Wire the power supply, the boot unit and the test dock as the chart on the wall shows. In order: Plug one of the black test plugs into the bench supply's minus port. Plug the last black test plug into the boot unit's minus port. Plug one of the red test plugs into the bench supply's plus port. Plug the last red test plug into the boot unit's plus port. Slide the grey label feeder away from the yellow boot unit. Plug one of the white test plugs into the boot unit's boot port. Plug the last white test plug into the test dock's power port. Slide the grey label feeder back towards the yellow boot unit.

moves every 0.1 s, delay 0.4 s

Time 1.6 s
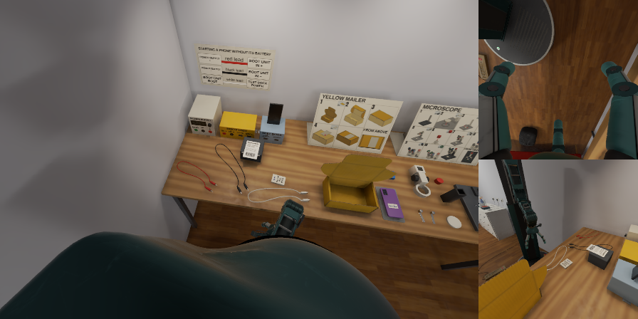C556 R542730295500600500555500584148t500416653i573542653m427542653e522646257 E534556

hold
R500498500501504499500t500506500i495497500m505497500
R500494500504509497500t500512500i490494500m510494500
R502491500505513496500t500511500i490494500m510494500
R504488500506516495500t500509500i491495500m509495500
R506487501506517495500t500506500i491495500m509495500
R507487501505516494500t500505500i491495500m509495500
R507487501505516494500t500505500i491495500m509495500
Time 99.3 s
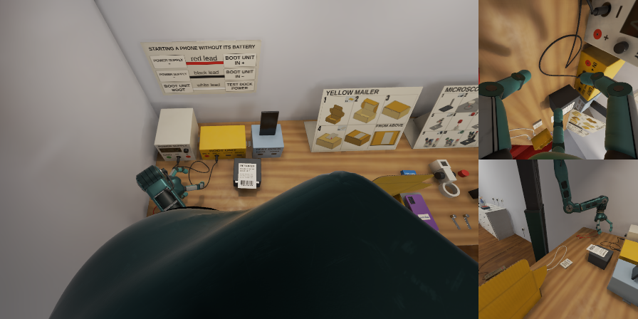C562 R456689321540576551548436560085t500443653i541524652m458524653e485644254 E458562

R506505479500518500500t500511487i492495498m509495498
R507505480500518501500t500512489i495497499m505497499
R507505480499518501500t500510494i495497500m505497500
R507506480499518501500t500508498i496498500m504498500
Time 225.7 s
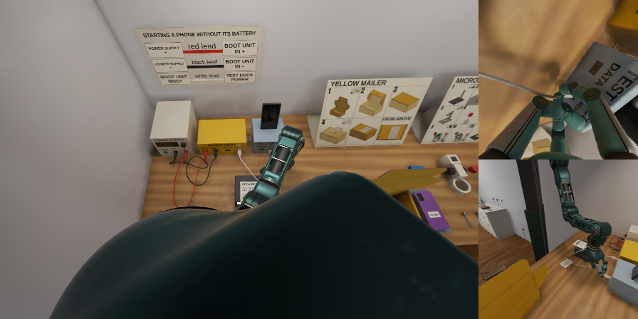C563 R546692353499587550496450586017t500528603i509505651m490506653e516634280 E458562

Rt500501502i508505501m493504501
Rt500501502i505503502m496502501
Rt500501503i503501502
Rt500500501i500500501
hold
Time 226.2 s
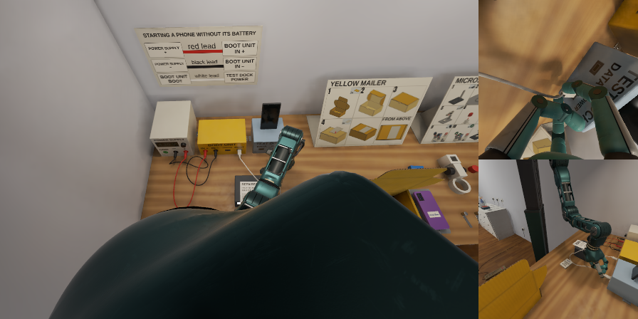C562 R546692353499587550496450586026t500528604i515509650m485509651e516634280 E458562

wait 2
R499489496504500500500
R497478490508500500500
R493471477512500501500
R490470466514501501500
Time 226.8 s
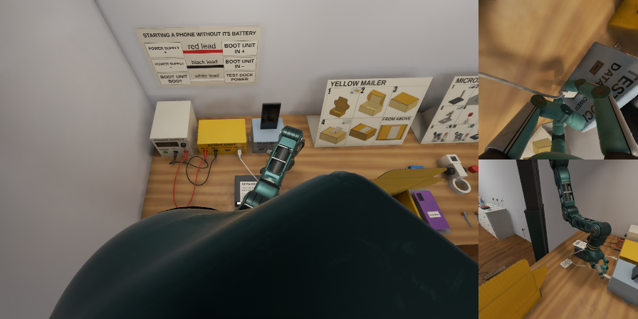C563 R546692353499587550496450586032t500529606i519511652m481511652e516634280 E458562

R486475459514501500500
R483483456513500500500
R482490454512500501500
R482494453511500501500
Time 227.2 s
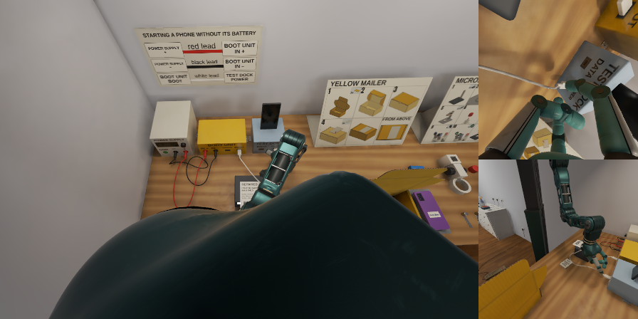C563 R544684348498581559497441581032t500529606i519511652m481511652e513639271 E458562

R481497453508500500500
R480500453506501500500
R479504454505501500500
R479507454
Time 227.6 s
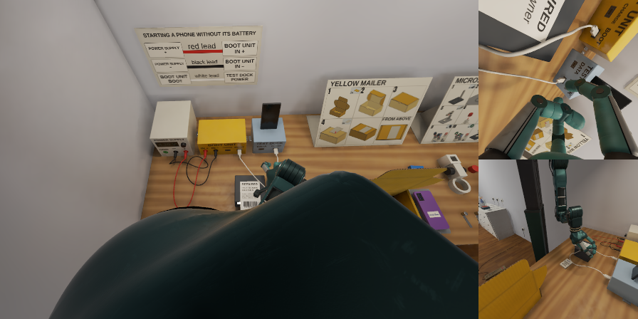C563 R538675330498568574498426567032t500529606i519511652m481511652e502645248 E458562

R479510455
R480513457
R482520460498501500500
R484527465496501500500
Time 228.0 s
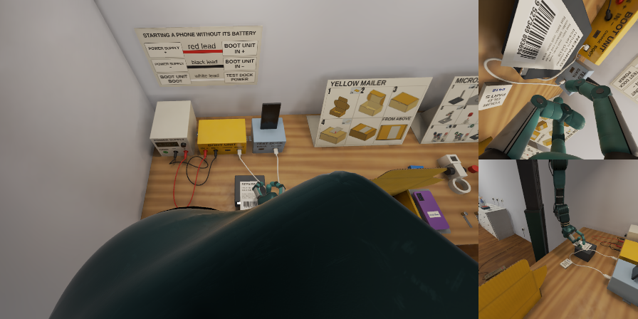C562 R529675309499560580498420560032t500529606i519511652m481511652e484644229 E458562

R486532476495501500500
R489534486496501500500
R494527495497500500500
R498517500
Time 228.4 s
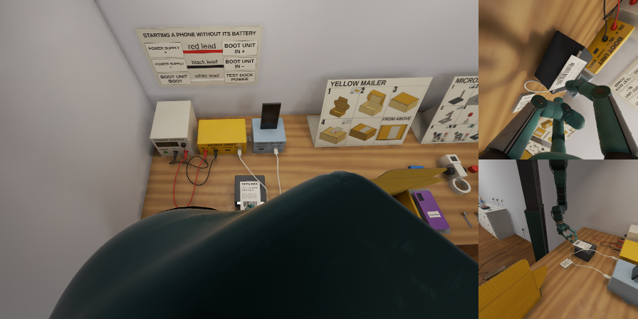C562 R521681290499560580498420560032t500529606i519511652m481511652e463637222 E458562

R500508501
hold
hold
R500500501
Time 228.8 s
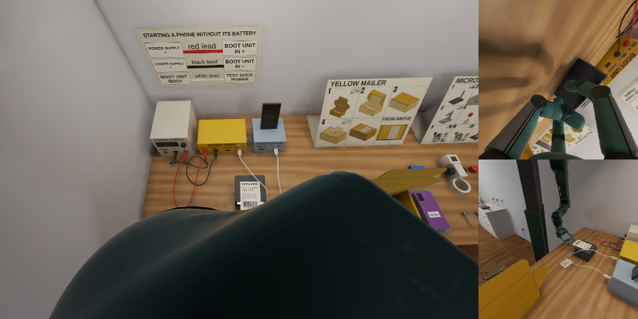C563 R516695283500564577499423564032t500529606i519511652m481511652e457634222 E458562

hold
hold
Ri508505500m492505500
Ri511506501m490506501
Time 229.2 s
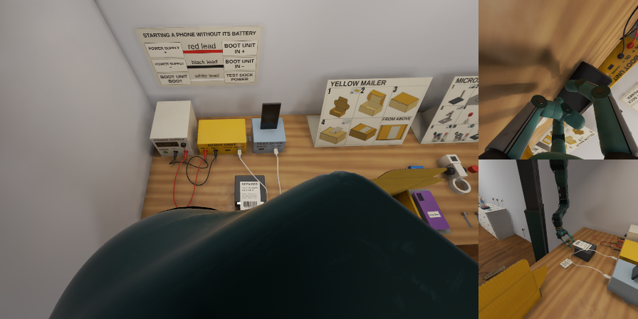C563 R516697283500564577499423564032t500529606i519511652m481511652e457634222 E458562

Ri512507502m488507502
Ri513507502m487507502
Ri512507501m488507501
Ri511507500m489506500
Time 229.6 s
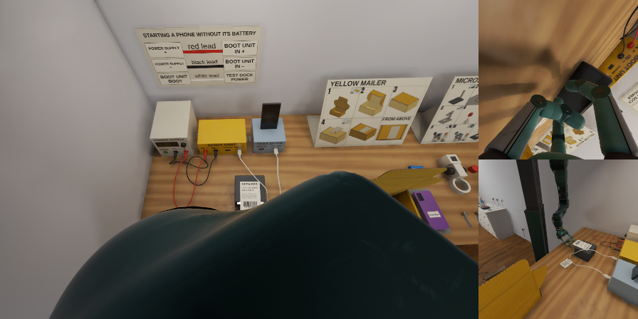C562 R516697283500564577499423564034t500529606i520512652m480512652e458634221 E458562

Ri511506499m489506499
Ri511506499m489506499
Ri510506498m490506498
hold
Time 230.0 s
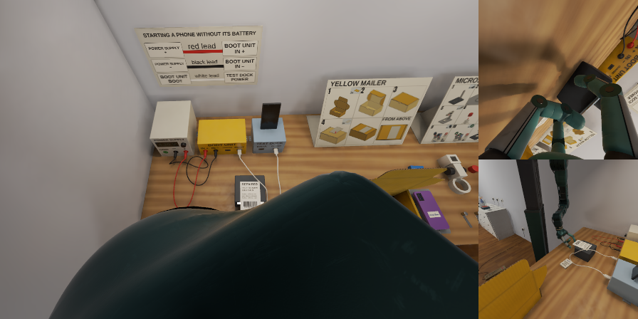C563 R516697283500564577499423564058t500529606i536521654m465520654e458634221 E458562

hold
hold
R501501509
R501502519
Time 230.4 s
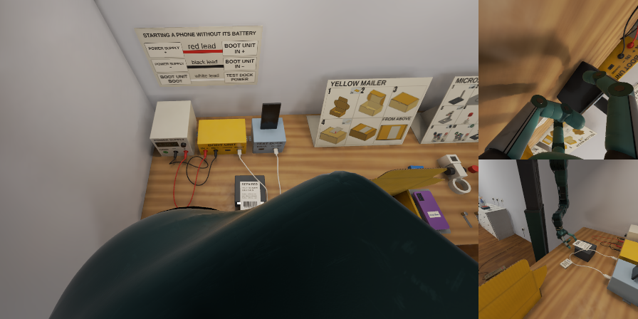C563 R516697283500564577499423564077t500529606i548528653m452528653e458634221 E458562

R501501522
R501499520
R500499516
R499500512
